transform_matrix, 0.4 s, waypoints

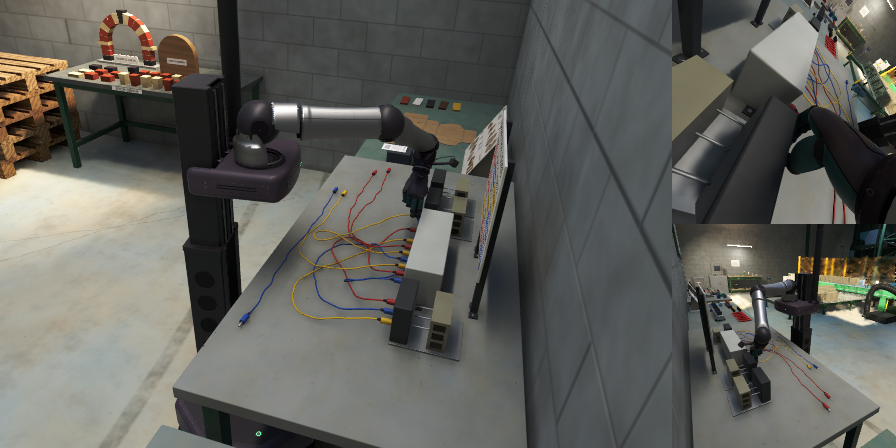R 527 271 54, -1 0 -100, -19 -98 0, 8, tips 12 36 124, 24 60 126, 5 57 126, -10 43 56, -22 42 51. Base. Camera 400 -1215 855, -9 86 -51, 99 13 5
matrix: 0.981 -0.193 -0.010 0.527 -0.193 -0.981 -0.001 0.271 -0.010 0.003 -1.000 0.054; gripper: 0.008; thumb: 0.012 0.036 0.124; index: 0.024 0.060 0.126; middle: 0.005 0.057 0.126; ring: -0.010 0.043 0.056; little: -0.022 0.042 0.051
base: 0.000 0.000 0.000

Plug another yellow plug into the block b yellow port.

matrix: 0.982 -0.190 -0.002 0.511 -0.190 -0.982 0.001 0.271 -0.003 -0.001 -1.000 0.065; gripper: 0.026; thumb: 0.013 0.026 0.124; index: 0.024 0.068 0.126; middle: 0.005 0.067 0.125; ring: -0.010 0.041 0.058; little: -0.022 0.040 0.054
base: 0.001 0.000 -0.001
